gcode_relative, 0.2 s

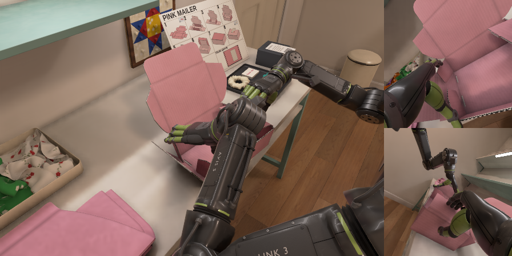R 428 -103 87, 4 58 -81, 4 81 58, 63, tips 15 8 124, 21 86 125, 4 86 125, -12 86 122, -28 89 109. L 454 120 73, 6 0 -100, -100 -3 -6, 96, tips 15 37 106, 21 -130 107, 4 -133 107, -12 -131 105, -31 -125 83. Base. Camera 135 528 596, 50 -58 -64, -76 -65 0

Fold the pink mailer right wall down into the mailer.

T1 G91 G1 X0.0 Y0.0 Z0.0 A0.0 B0.0 C0.0 S62.4
T2 G91 G1 X-4.6 Y-2.2 Z-2.1 A0.3 B-1.5 C0.1 S95.7
T2 M100 (middle) -0.4 1.8 0.9
